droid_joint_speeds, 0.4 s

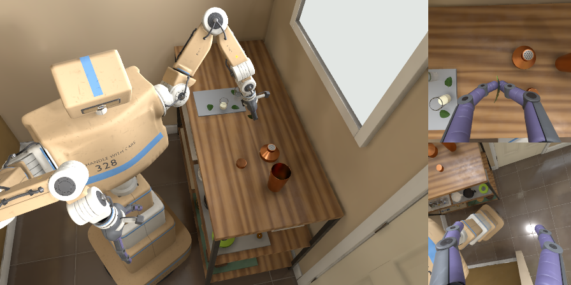R joints 134 23 -94 91 -84 40 -149, 385 -127 1271, 11 28 -95, 70 -71 -12, 126, tips 0 -74 146, 0 74 147. L joints 18 136 -51 130 -40 0 -98, 180 608 1063, 15 28 -95, 88 -47 1, 0, tips 0 4 145, 0 -10 145. Torso joints 579. Base. Camera 748 -217 2182, -41 42 -81, 65 76 7

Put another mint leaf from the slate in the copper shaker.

[0.00, 0.01, 0.01, 0.01, 0.00, 0.00, 0.01, 0.00, 0.000, 0.000, 0.000, 0.000, 0.000, 0.000, -0.95, -0.21, 1.29, -0.30, -0.34, 0.06, 0.54, 1.00, 0.000, 0.000, 0.000, 0.000, 0.005, -0.001, 0.001, 0.000, 0.000, 0.000]
